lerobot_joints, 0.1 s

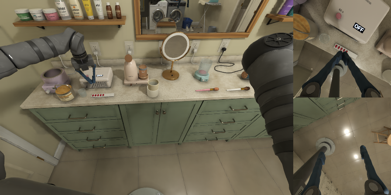R joints 101 -8 68 106 18 140 22, 351 -531 308, 0 0 -100, 0 -100 0, 124. L joints 99 56 -100 81 -121 100 -152, 610 436 127, 11 6 -99, 55 -83 2, 0. Camera 100 13 568, 69 12 -71, 17 -99 0
{"right_j1.pos": 101.3, "right_j2.pos": -7.5, "right_j3.pos": 67.6, "right_j4.pos": 106.1, "right_j5.pos": 17.6, "right_j6.pos": 140.3, "right_j7.pos": 21.9, "right_grip.pos": 100, "left_j1.pos": 98.7, "left_j2.pos": 56.5, "left_j3.pos": -100.4, "left_j4.pos": 81.1, "left_j5.pos": -121.1, "left_j6.pos": 99.9, "left_j7.pos": -152.5, "left_grip.pos": 0}

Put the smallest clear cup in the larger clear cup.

{"right_j1.pos": 101.3, "right_j2.pos": -7.5, "right_j3.pos": 67.6, "right_j4.pos": 106.1, "right_j5.pos": 17.6, "right_j6.pos": 140.3, "right_j7.pos": 21.9, "right_grip.pos": 100, "left_j1.pos": 97.4, "left_j2.pos": 60.2, "left_j3.pos": -101.4, "left_j4.pos": 76.1, "left_j5.pos": -120.2, "left_j6.pos": 99.1, "left_j7.pos": -156.4, "left_grip.pos": 0}
